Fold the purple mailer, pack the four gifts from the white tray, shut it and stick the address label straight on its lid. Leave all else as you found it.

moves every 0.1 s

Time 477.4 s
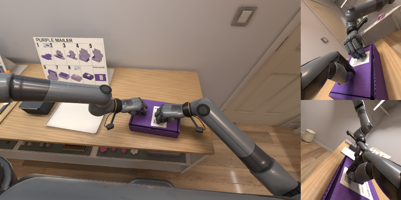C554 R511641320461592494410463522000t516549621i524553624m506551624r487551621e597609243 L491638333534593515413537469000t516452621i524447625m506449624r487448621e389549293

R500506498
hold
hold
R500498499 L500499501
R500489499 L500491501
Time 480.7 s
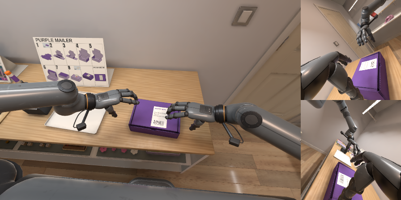C554 R530617308455589505417457535096t517487622i529606623m506607625r482607621e624571229 L472615327538590521418544462096t517512622i529394623m506393624r482393621e375538263

R513490493501503501500e503483484 L488491496501499498500
R509493495501502502500e505474494 L492493499501499498500
R509494496500502501500e506460503 L492494499
R509494496500502500500e504460504 L492494498500499499500
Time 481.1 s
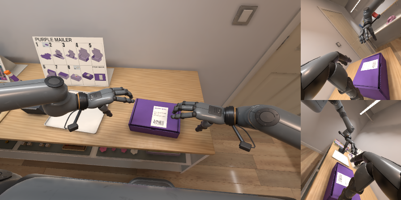C554 R535613306454589508419455538096t517487622i529606623m506607625r482607621e626558225 L468611326540589522420546461096t517513622i529394623m506393624r482393621e373537256

R509493496500502501500 L492493497500499499500
R509493495501502501500 L492493497500499499500
R509492494501502501500 L492492497501499499500
R509492494501502501500 L491492497501499499500
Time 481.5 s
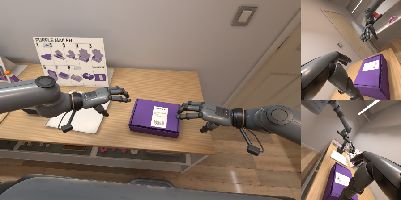C554 R538611304453588511421453539096t517487622i529606623m506607625r482607621e626552221 L464609325541588524421547461096t517513622i529394623m506393624r482393621e372537250

R509493495500502501500 L491493497500499499500
R511492495500503501500e498476491 L490491497500498498500e497505480
R516488492501504501500e495468485 L486488496501498498500
R519485489502505502500e492476473 L481484494502498498500e497515461
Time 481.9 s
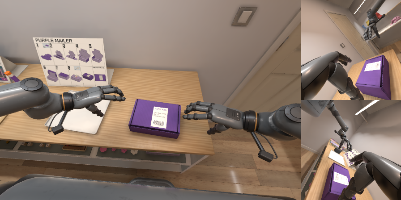C554 R544606301452587515424451543096t517487622i529606623m506607625r482607621e624545213 L459604323543587525423549459096t517513622i529394623m506393624r482393621e371539240

R522482487502505502500e490484466 L478482492501497498500e499521455
R522483488502505502500e489492466 L479482492501497498500
R515490493501503502500 L487489496501498498500e502514475
hold
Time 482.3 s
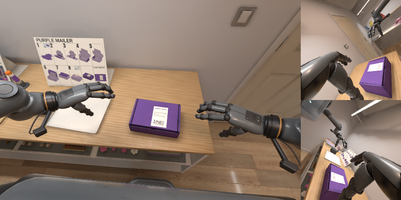C554 R552600297451585520428448546096t517487622i529606623m506607625r482607621e620542201 L452598321544585528427553457096t517513622i529394623m506393624r482393621e371546226

hold
L500501502
hold
hold
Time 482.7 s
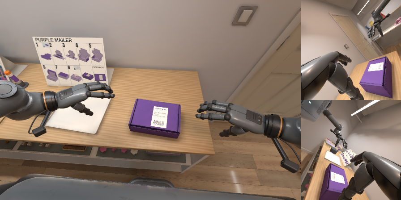C554 R552600297451585519428448546096t517487622i529606623m506607625r482607621e620542200 L452598321544585528426552457096t517513622i529394623m506393624r482393621e371547224

hold
hold
hold
hold
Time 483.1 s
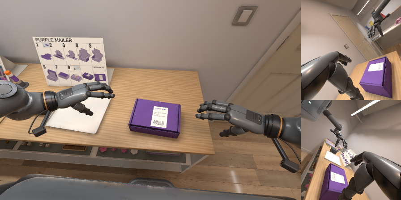C554 R552600297451585519428448546096t517487622i529606623m506607625r482607621e620542200 L452598321544585528426552457096t517513622i529394623m506393624r482393621e371547224

hold
hold
hold
hold
hold
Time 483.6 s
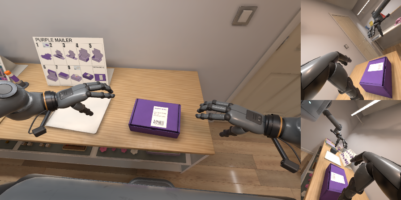C554 R552600297451585519428448546096t517487622i529606623m506607625r482607621e620542200 L452598321544585528426552457096t517513622i529394623m506393624r482393621e371547224

hold
hold
hold
hold
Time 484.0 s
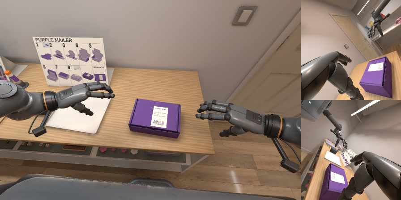C554 R552600297451585519428448546096t517487622i529606623m506607625r482607621e620542200 L452598321544585528426552457096t517513622i529394623m506393624r482393621e371547224

done
